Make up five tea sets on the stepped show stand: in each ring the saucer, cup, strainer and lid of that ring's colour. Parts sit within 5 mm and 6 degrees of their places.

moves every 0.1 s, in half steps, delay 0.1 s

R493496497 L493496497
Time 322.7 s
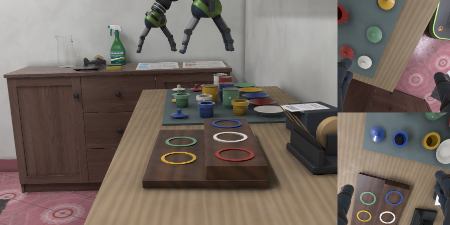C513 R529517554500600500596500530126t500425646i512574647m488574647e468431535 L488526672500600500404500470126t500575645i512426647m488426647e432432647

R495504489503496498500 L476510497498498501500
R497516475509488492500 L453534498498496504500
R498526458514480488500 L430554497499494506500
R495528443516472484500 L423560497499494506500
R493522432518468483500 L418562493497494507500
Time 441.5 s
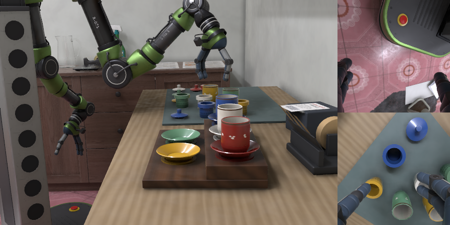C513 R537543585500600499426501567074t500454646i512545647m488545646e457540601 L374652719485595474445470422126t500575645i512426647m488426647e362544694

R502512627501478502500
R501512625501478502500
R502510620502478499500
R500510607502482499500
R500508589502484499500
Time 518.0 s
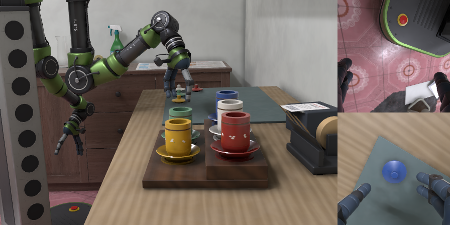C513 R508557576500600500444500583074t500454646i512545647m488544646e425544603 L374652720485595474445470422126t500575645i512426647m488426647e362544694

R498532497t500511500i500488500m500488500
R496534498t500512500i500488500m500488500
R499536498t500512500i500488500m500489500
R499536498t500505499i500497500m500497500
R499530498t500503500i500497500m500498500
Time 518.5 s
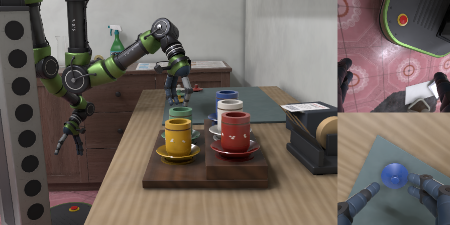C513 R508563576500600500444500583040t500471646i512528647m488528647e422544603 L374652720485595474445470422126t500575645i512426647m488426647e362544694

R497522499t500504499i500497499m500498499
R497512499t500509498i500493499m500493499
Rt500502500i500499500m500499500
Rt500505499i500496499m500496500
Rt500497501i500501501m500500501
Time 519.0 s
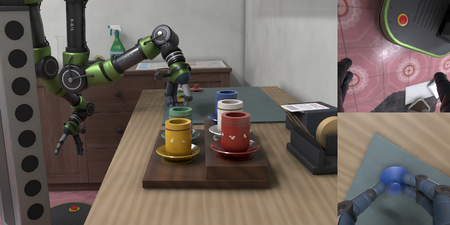C513 R508568576500600500444500583026t500479645i512522646m488522646e419544604 L374652720485595474445470422126t500575645i512426647m488426647e362544694

hold
Rt500502501i500497501m500497501
Ri500495500m500495500
Rt500505500i500494500m500494500
Rt500505500i500494500m500494500
Rt500505500i500494500m500494500
Rt500505500i500494500m500494500
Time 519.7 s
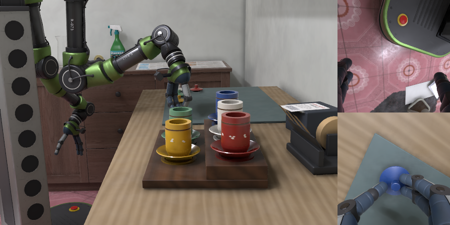C513 R508568576500600500444500583018t500482646i512517647m488517647e419544604 L374652720485595474445470422126t500575645i512426647m488426647e362544694

Rt500505500i500494500m500494500
Rt500505500i500494500m500494500
Rt500501500i500496500m500499500
Rt500504498i500497498m500496498
R499498498t500506497i500495497m500495497
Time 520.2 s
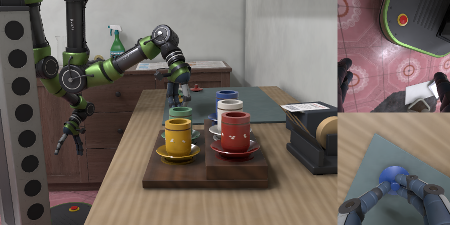C513 R508568576500600500444500583007t500487646i512511648m488511648e420544604 L374652720485595474445470422126t500575645i512426647m488426647e362544694

R503482493i500496498m500496498
R506462484500502500500t500505498
R513442467500506500500
R521432449500510500500
R530428431500514500500
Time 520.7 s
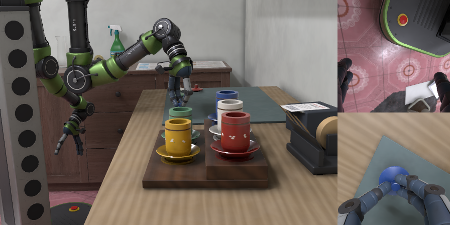C513 R510562573500600500445500584006t500488645i512510647m488511647e424544603 L374652720485595474445470422126t500575645i512426647m488426647e362544694

R536430417500516500500m500496498
R540434410500516500500
R541438404500518500500m500495498
R543442403500518500500
R543444403500518500500
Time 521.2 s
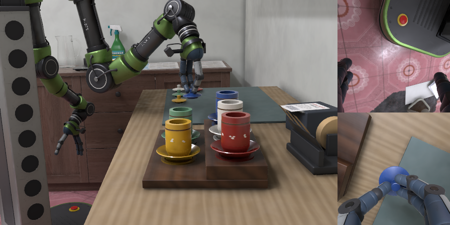C513 R519546553500600501457500590006t500488645i512510647m488511647e445543596 L374652719485595474445470422126t500575645i512426647m488426647e362544694

R544446402498518501500
R544446402498518501500
R543446400497518499500
R542448401499518498500
R541452404499518498500
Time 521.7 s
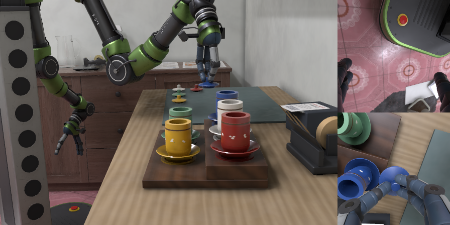C513 R529536533500600501468499595005t500488645i512510647m488511647e465535582 L374652719485595474445470422126t500575645i512426647m488426647e362544694

R540458410499518498500
R533470421499516498500
R526484439499512498500
R514492464
R506496484
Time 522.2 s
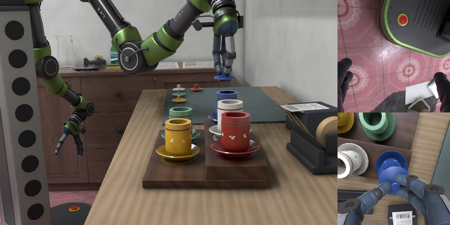C513 R538528513500600501481499598005t500488645i512510647m488511647e477524570 L374652719485595474445470422126t500575645i512426647m488426647e362544694

hold
R497498499
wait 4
R497496502
hold
hold
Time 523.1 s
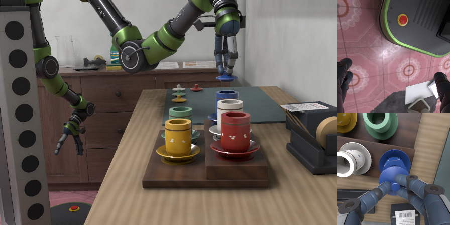C513 R538528512500600500482500598005t500488645i512510647m488511647e478524569 L374652719485595474445470422126t500575645i512426647m488426647e362544694

R496498501
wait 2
R497524499
R497546499498502501500
R496550501
R496534501
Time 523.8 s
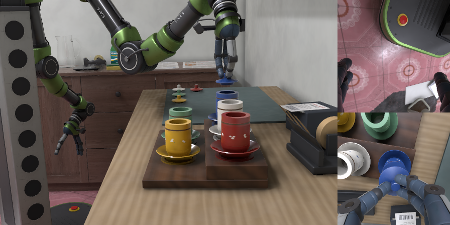C513 R538532512500600500482500598005t500488645i512510647m488511647e476525570 L374652719485595474445470422126t500575645i512426647m488426647e362544694

R497520499
R497514499
hold
hold
hold
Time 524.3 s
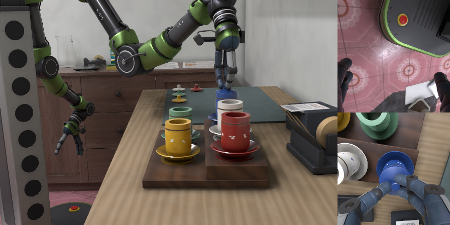C513 R538538512500600500483500598005t500488645i512510647m488510647e474527571 L374652719485595474445470422126t500575645i512426647m488426647e362544694

Rt500503499i500498499m500498499
Rt500501500i500500501m500501500
Rt500498500i500502500m500502500
Rt500497500i500503500m500503500
Rt500496500i500505500m500504500
Rt500492500i500511500m500508500
Rt500491500i500514500m500512500
Rm500508500
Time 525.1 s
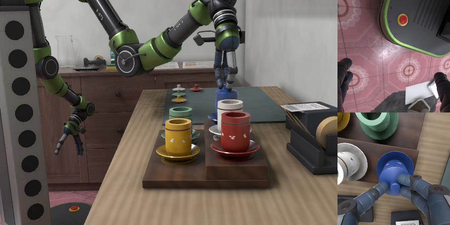C513 R538538512500600500482500598019t500481646i512517647m488517646e474527571 L374652719485595474445470422126t500575645i512426647m488426647e362544694

Ri500504500
hold
R496486505500498500500
R496468512502496499500i500499500
R497452534502492499500
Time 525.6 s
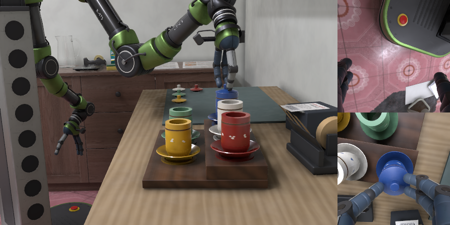C513 R538537513500600500482500598031t500476646i512524646m488523647e474527571 L374652719485595474445470422126t500575645i512426647m488426647e362544694

R495448564500486500500
R494460594500480500500
R492478617500474500500
R493494628502472499500
R491506632503470501500
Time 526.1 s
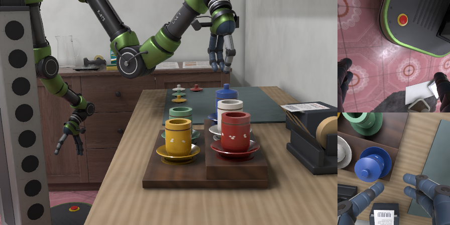C513 R537529531500600499469501595031t500476646i512523646m488523647e475529577 L374652719485595474445470422126t500575645i512426647m488426647e362544694

R491514632503470501500
R493520631501470502500
R493522631500472500500
R493522631502472499500
R493522631503472501500
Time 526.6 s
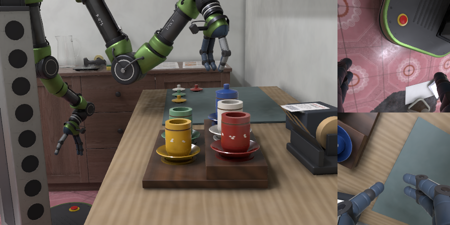C513 R536532557500600499450500587031t500476646i512523646m488523647e467535591 L374652719485595474445470422126t500575645i512426647m488426647e362544694

R492522629503470501500
R492522629502470499500
R493520631502470499500
R493520631500472500500
R493520631501472502500
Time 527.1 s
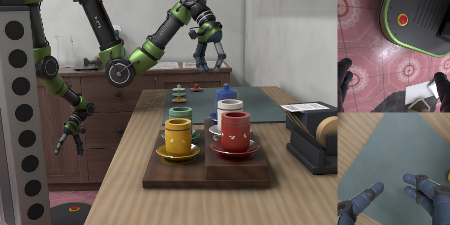C513 R535538590500600500430500571031t500476646i512523646m488523647e459540601 L374652719485595474445470422126t500575645i512426647m488426647e362544694

R493522631503472501500
R493522631503470501500
R492522629502470499500
R492522629502470499500
R492522629502472499500
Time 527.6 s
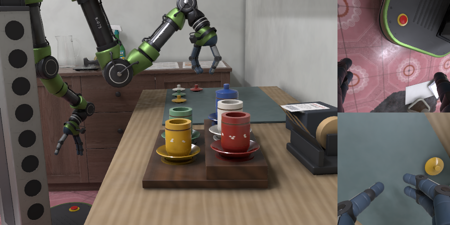C513 R533543619500600500416500554031t500476646i512523646m488523647e454541609 L374652719485595474445470422126t500575645i512426647m488426647e362544694

R493522631503472501500
R494522630503470501500
R494522630503470501500
R494522630502470499500
R493522631502472499500
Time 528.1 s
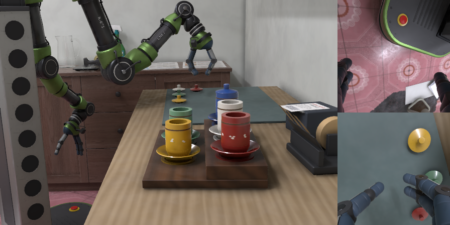C513 R532548648500600500406500534031t500476646i512523646m488523647e454540616 L374652720485595474445470422126t500575645i512426647m488426647e362544694

R493522631502472499500
R494520630502470499500
R494520625502470499500
R494520623503472501500
R494518608503476501500
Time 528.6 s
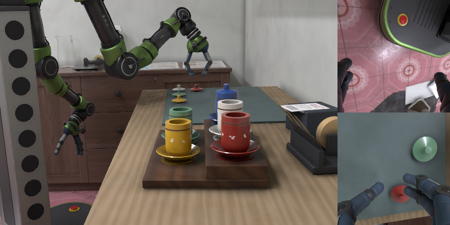C513 R530553678500600500401500511031t500476646i512523646m488523647e456537626 L374652720485595474445470422126t500575645i512426647m488426647e362544694

R494514591502480499500
R495510564502486499500
R497504534
hold
R500498500
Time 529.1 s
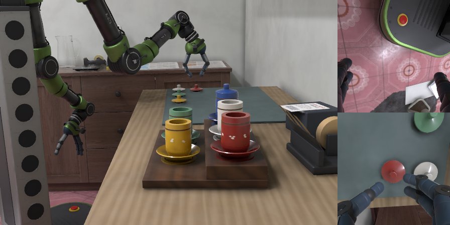C513 R529556694500600500400500500031t500476646i512523646m488523647e458534635 L374652720485595474445470422126t500575645i512426647m488426647e362544694

hold
hold
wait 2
R502500496
hold
hold
